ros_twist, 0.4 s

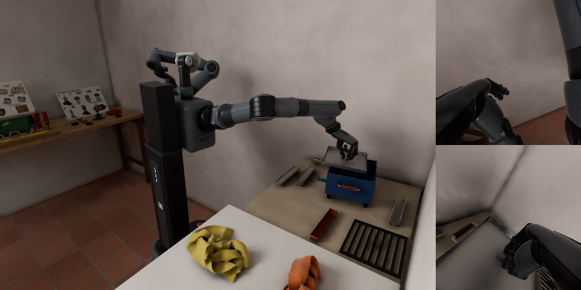R 471 -644 934, 3 -3 -100, 39 -92 4, 0, tips 17 39 122, 24 55 125, 6 56 124, -14 43 57. L 143 354 1155, 0 1 -100, -92 -38 0, 96, tips 17 13 122, 29 -106 123, 6 -107 125, -18 -107 121. Base. Camera -605 -1108 1424, 56 74 -37, 79 -62 -4

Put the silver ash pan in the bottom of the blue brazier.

right_twist: {linear: {x: 0.005, y: -0.075, z: -0.011}, angular: {x: -0.01, y: 0.01, z: -0.12}}
right_gripper: {position: 0.000}
right_thumb: {thumb_x: 0.000, thumb_y: 0.000, thumb_z: 0.000}
right_index: {index_x: 0.000, index_y: 0.000, index_z: 0.000}
right_middle: {middle_x: 0.000, middle_y: 0.000, middle_z: 0.000}
right_ring: {ring_x: 0.000, ring_y: 0.000, ring_z: 0.000}
left_twist: {linear: {x: 0.000, y: 0.000, z: 0.000}, angular: {x: 0.00, y: 0.00, z: 0.00}}
left_gripper: {position: 0.096}
left_thumb: {thumb_x: 0.000, thumb_y: 0.000, thumb_z: 0.000}
left_index: {index_x: 0.000, index_y: 0.000, index_z: 0.000}
left_middle: {middle_x: 0.000, middle_y: 0.000, middle_z: 0.000}
left_ring: {ring_x: 0.000, ring_y: 0.000, ring_z: 0.000}
cmd_vel: {linear: {x: 0.000, y: 0.000}, angular: {z: 0.000}}
